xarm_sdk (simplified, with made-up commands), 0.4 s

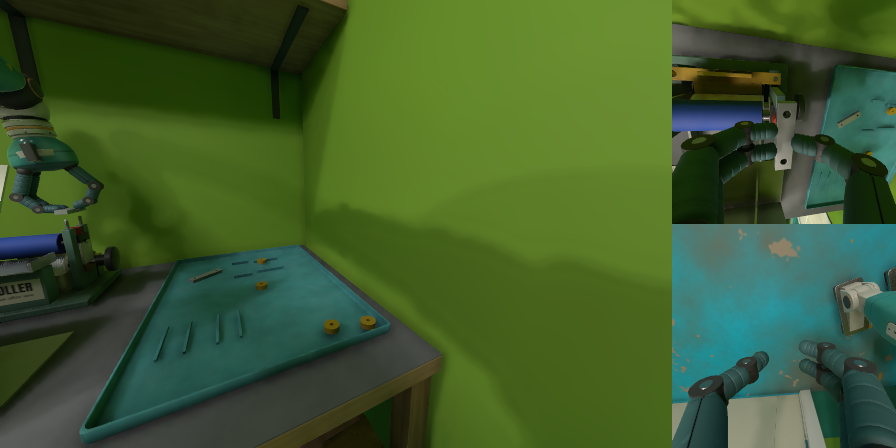R -83 -337 347, 0 0 -100, 34 94 0, 33, tips 0 -26 146, 12 24 147, -12 24 147. L 95 799 982, 17 -5 -98, 95 -26 18, 12, tips 0 16 130, 12 -14 131, -12 -14 131. Base. Head 46 11. Camera 170 67 1046, 68 70 -19, 72 -70 0
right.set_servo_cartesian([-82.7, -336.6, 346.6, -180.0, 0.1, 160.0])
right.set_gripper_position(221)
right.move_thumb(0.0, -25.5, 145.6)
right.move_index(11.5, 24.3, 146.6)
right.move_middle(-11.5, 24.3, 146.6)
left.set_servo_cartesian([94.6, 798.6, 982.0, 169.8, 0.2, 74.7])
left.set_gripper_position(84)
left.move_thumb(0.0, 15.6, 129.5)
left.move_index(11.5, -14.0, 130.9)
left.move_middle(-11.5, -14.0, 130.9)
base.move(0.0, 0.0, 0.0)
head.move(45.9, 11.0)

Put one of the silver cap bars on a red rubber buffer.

right.set_servo_cartesian([-82.9, -336.4, 346.7, -180.0, 0.1, 160.0])
right.set_gripper_position(224)
right.move_thumb(0.0, -25.8, 145.7)
right.move_index(11.5, 24.5, 147.1)
right.move_middle(-11.5, 24.5, 147.1)
left.set_servo_cartesian([94.5, 798.3, 975.0, 169.8, 0.2, 74.7])
left.set_gripper_position(0)
left.move_thumb(0.0, 11.6, 127.3)
left.move_index(11.5, -12.0, 129.9)
left.move_middle(-11.5, -11.5, 129.9)
base.move(-0.1, 0.0, 0.0)
head.move(45.9, 10.9)
